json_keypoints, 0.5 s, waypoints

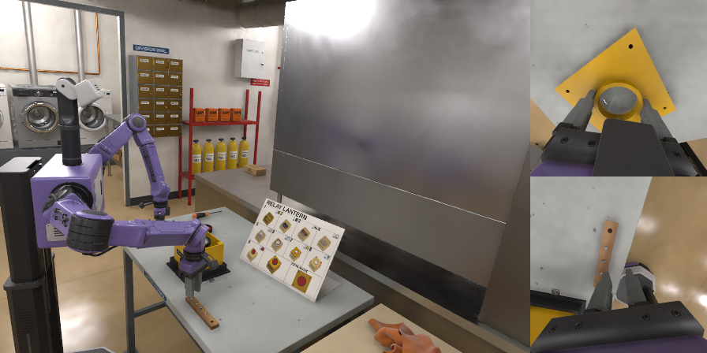R 440 -341 110, 0 0 -100, -70 -72 0, 26. L 362 326 28, 0 0 -100, -16 -99 0, 79. Base. Camera 300 -1344 809, 32 90 -28, 95 -31 8
{"right": {"points": [439.9, -341.2, 230.3, 455.6, -324.4, 110.3, 423.6, -357.4, 110.3]}, "left": {"points": [361.6, 326.2, 148.0, 353.7, 276.9, 28.1, 369.7, 375.0, 27.9]}, "base": [0.0, 0.0, 0.000]}

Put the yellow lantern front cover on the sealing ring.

{"right": {"points": [439.9, -341.5, 230.2, 455.6, -324.7, 110.2, 423.6, -357.7, 110.2]}, "left": {"points": [379.9, 292.4, 246.1, 370.4, 248.5, 126.2, 390.2, 335.7, 126.0]}}
